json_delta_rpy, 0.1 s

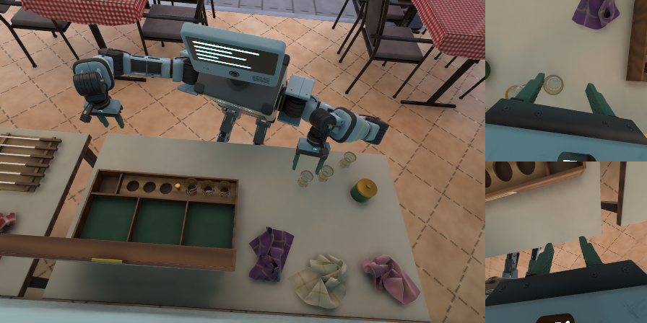R 492 -392 203, 0 0 -100, 29 -96 0, 50. L 376 370 160, 42 7 -90, 16 -99 0, 80. Base. Camera 926 247 1022, -49 -12 -86, -34 94 6

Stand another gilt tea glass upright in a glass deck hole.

{"left": {"position": {"x": -3.7, "y": 7.0, "z": -5.7}, "rotation": {"roll": -0.2, "pitch": 0.0, "yaw": 0.6}}}
